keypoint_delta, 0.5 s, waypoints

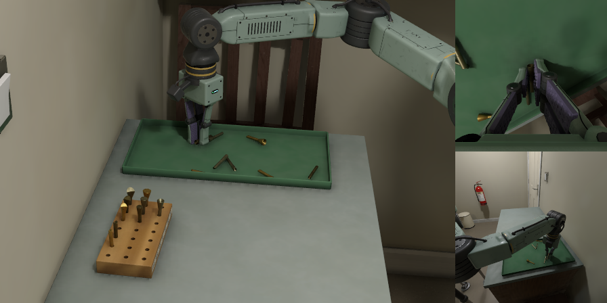R -29 769 1450, 2 100 2, -71 0 70, 8. Base. Camera 790, 2 49 87, 100 -4 0

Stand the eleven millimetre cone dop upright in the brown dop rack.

R502463500497500506506501491 B500500500
